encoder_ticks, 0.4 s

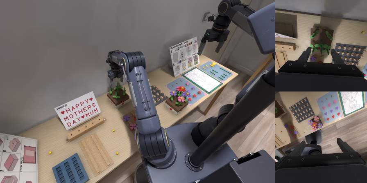R joints -36 7 -26 76 -17 100 8, 402 -252 522, 0 0 -100, 0 -100 0, 110. L joints -13 55 -30 62 5 64 14, 613 246 209, 0 0 -100, 36 -93 0, 70. Torso joints 595. Base. Camera -150 361 924, 65 -24 -73, -30 -95 4
1637,2131,1753,2916,1856,3191,2136,110,1905,2677,1707,2756,2101,2782,2210,70,595,0,0,2048

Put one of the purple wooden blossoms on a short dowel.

1637,2131,1753,2915,1856,3191,2135,110,1846,2609,1668,2950,2112,2670,2252,70,595,0,0,2048
